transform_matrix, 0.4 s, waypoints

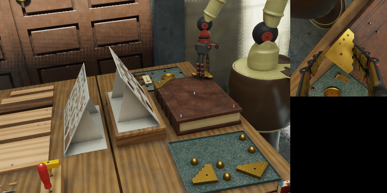R 296 -171 971, 0 0 -100, 85 53 0, 79. Base. Camera 1263 1250 1720, -34 -82 -46, -91 42 -7
matrix: -0.534 0.845 0.003 0.296 0.845 0.534 0.000 -0.171 -0.001 0.002 -1.000 0.971; gripper: 0.079
base: 0.000 0.000 0.000

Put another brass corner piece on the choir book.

matrix: -0.541 0.841 0.002 0.295 0.841 0.541 0.000 -0.171 -0.001 0.001 -1.000 0.968; gripper: 0.073
